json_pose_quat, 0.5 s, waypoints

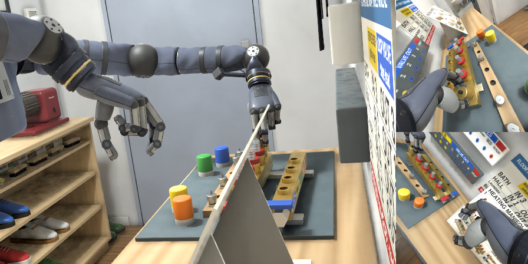R 458 -216 215, 1 0 -100, 98 20 1, 46, tips 15 16 124, 24 77 125, 6 77 125, -10 40 66, -21 39 59. L 661 221 99, 0 0 -100, -7 100 0, 28, tips 14 -26 124, 24 -68 125, 6 -68 125, -10 -43 56, -22 -42 51. Base. Camera 688 -990 399, -15 97 -21, 98 12 -14
{"right": {"position": [0.458, -0.216, 0.215], "rotation": [0.002, 0.632, 0.775, 0.002], "gripper": 0.046, "thumb": [0.015, 0.016, 0.124], "index": [0.024, 0.077, 0.125], "middle": [0.006, 0.077, 0.125], "ring": [-0.010, 0.040, 0.066], "little": [-0.021, 0.039, 0.059]}, "left": {"position": [0.661, 0.221, 0.099], "rotation": [0.001, -0.034, 0.999, -0.001], "gripper": 0.028, "thumb": [0.014, -0.026, 0.124], "index": [0.024, -0.068, 0.125], "middle": [0.006, -0.068, 0.125], "ring": [-0.010, -0.043, 0.056], "little": [-0.022, -0.042, 0.051]}, "base": [0.000, 0.000, 0.000]}

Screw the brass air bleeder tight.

{"right": {"position": [0.459, -0.216, 0.214], "rotation": [0.000, 0.636, 0.771, 0.003], "gripper": 0.045, "thumb": [0.014, 0.016, 0.124], "index": [0.024, 0.076, 0.125], "middle": [0.006, 0.076, 0.125]}, "left": {"position": [0.662, 0.220, 0.098], "rotation": [0.000, -0.286, 0.958, 0.001], "gripper": 0.036, "thumb": [0.014, -0.021, 0.124], "index": [0.024, -0.073, 0.125], "middle": [0.007, -0.073, 0.125], "ring": [-0.010, -0.042, 0.056]}}
